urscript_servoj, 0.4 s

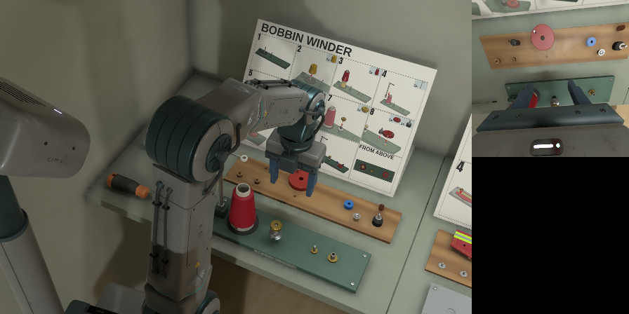R joints 9 3 -8 119 0 57 -8, 418 -108 104, 0 0 -100, -15 -99 0, 70. Torso joints 355. Base. Camera -419 -249 1046, 66 21 -72, 31 -95 1
servoj([0.1633, 0.0535, -0.1322, 2.0835, 0.0049, 1.0033, -0.1452])
rq_move(93)
set_torso([0.355])
set_base([0.000, 0.000, 0.0000])

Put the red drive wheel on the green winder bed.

servoj([0.1726, 0.2775, -0.0869, 1.8583, 0.0244, 1.0012, -0.4890])
set_base([0.000, 0.000, -0.0002])
